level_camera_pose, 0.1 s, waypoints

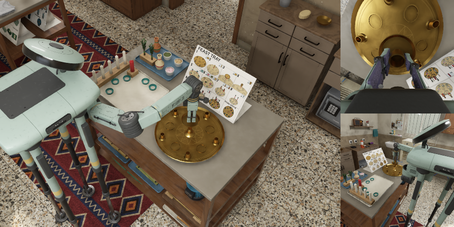R 120 1416 1133, 0 100 0, -3 0 100, 35. Base. Camera 2377, 0 78 63, 100 -1 0
R530854533500600500497500600035 B500500500

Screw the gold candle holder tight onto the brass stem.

R530854533500600500505500600026
